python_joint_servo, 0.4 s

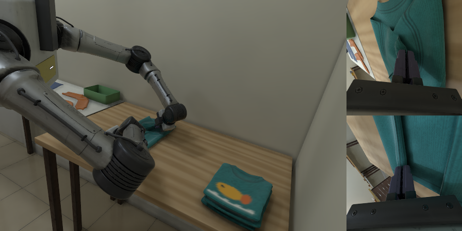R joints 59 25 -100 109 98 -56 21, 268 25 29, -56 44 -70, 55 -44 -71, 2. L joints 78 19 -115 77 79 -105 83, 507 217 37, -26 67 -69, 23 -65 -72, 3. Torso joints 356. Base. Camera 332 -771 533, 22 89 -40, 98 -18 12
right.servo_j([1.032, 0.441, -1.743, 1.911, 1.709, -0.974, 0.366])
right.gripper.move(0.002)
left.servo_j([1.358, 0.337, -2.003, 1.340, 1.376, -1.839, 1.440])
left.gripper.move(0.003)
torso.move(0.356)
base.move(0.000, 0.000, 0.000)

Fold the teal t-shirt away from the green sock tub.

right.servo_j([1.024, 0.465, -1.721, 1.877, 1.762, -0.994, 0.289])
right.gripper.move(0.000)
left.servo_j([1.370, 0.277, -2.055, 1.270, 1.410, -1.846, 1.404])
left.gripper.move(0.004)
